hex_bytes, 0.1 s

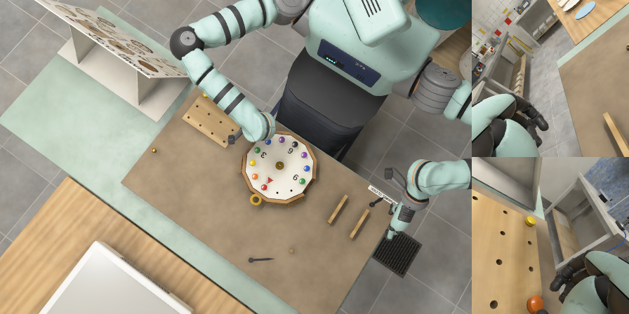R 35 1247 442, 0 100 0, -29 0 96, 15, tips 14 20 91, 14 58 91, 6 37 62. L 427 1148 107, 0 100 0, 27 0 96, 24, tips 14 -14 90, 13 -65 92, 5 -36 62. Base. Camera 1289, 1 97 24, 100 -1 0

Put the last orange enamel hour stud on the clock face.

7F980C82C800800800CF6800800800800800800800800800800800800800800800B09800800800800800800800800800800800800
